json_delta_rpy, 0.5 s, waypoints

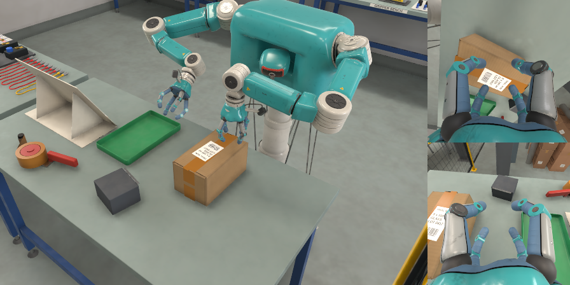R 474 -177 223, 84 20 -50, -18 -77 -61, 60, tips 0 -36 123, 37 0 123, 0 37 123, -37 0 123. L 433 93 230, 1 -1 -100, 23 97 -1, 60, tips 0 37 123, 37 0 123, 0 -36 123, -36 0 123. Base. Camera 1216 721 969, -59 -53 -61, -68 73 1

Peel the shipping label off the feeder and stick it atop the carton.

{"right": {"position": {"x": 0.2, "y": 0.9, "z": 1.0}, "rotation": {"roll": 0.0, "pitch": -0.6, "yaw": -0.7}, "grip": 0.48, "thumb": {"thumb_x": 0.0, "thumb_y": 0.2, "thumb_z": -0.1}, "index": {"index_x": -0.4, "index_y": 0.0, "index_z": -0.1}, "middle": {"middle_x": 0.0, "middle_y": 0.1, "middle_z": -0.1}, "ring": {"ring_x": 0.4, "ring_y": 0.0, "ring_z": -0.1}}, "left": {"position": {"x": -7.0, "y": 78.1, "z": 32.0}, "rotation": {"roll": 0.0, "pitch": 0.3, "yaw": 0.0}, "thumb": {"thumb_x": 0.0, "thumb_y": 0.6, "thumb_z": -0.2}, "index": {"index_x": 0.4, "index_y": 0.0, "index_z": -0.2}, "middle": {"middle_x": 0.0, "middle_y": -0.4, "middle_z": -0.2}, "ring": {"ring_x": -0.3, "ring_y": 0.0, "ring_z": -0.2}}, "base": {"forward": -0.2, "left": 0.0, "turn_left": 0.0}}
